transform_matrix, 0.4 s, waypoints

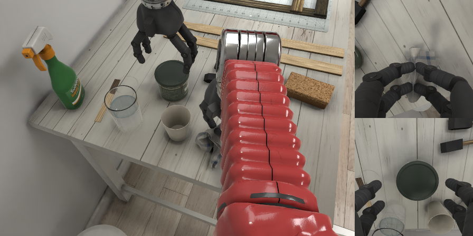R 728 -217 123, 0 0 -100, -100 0 0, 97, tips 18 -57 147, 18 56 147, -18 57 147, -18 -57 147. L 556 -110 80, 12 -17 -98, -82 54 -20, 0, tips 18 8 144, 18 -6 143, -18 -8 144, -18 7 143. Camera 495 198 561, 27 -50 -82, -93 -37 -8
right matrix: 0.001 -1.000 -0.002 0.728 -1.000 -0.001 -0.002 -0.217 0.002 0.002 -1.000 0.123; gripper: 0.097; thumb: 0.018 -0.057 0.147; index: 0.018 0.056 0.147; middle: -0.018 0.057 0.147; ring: -0.018 -0.057 0.147
left matrix: -0.557 -0.822 0.124 0.556 -0.828 0.536 -0.167 -0.110 0.071 -0.195 -0.978 0.080; gripper: 0.000; thumb: 0.018 0.008 0.144; index: 0.018 -0.006 0.143; middle: -0.018 -0.008 0.144; ring: -0.018 0.007 0.143

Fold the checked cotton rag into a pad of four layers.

right index: 0.018 0.057 0.147
left matrix: -0.486 -0.863 0.137 0.554 -0.870 0.465 -0.164 -0.109 0.078 -0.199 -0.977 0.094; thumb: 0.018 -0.018 0.127; index: 0.018 0.030 0.116; middle: -0.018 0.030 0.115; ring: -0.018 -0.030 0.116
